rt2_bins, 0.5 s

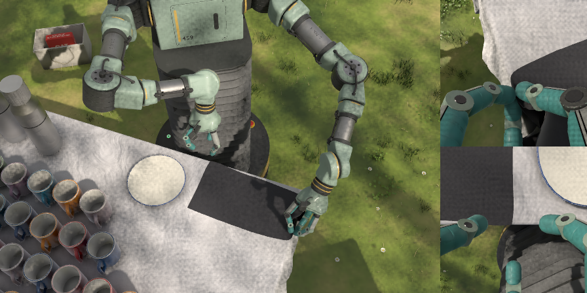R 402 -40 120, 18 -10 -98, -86 -50 -10, 59, tips 0 -38 147, 33 19 147, -33 19 147. L 689 187 16, 45 -52 -72, -42 -84 35, 0, tips 0 11 144, 4 -4 142, -6 -4 143. Camera 1193 -54 1278, -56 4 -83, 15 99 -5

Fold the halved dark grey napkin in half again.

0 128 128 128 128 128 128 148 128 128 128 128 128 128 128 128 128 136 126 130 133 121 127 219 128 128 128 128 128 128 128 128 128
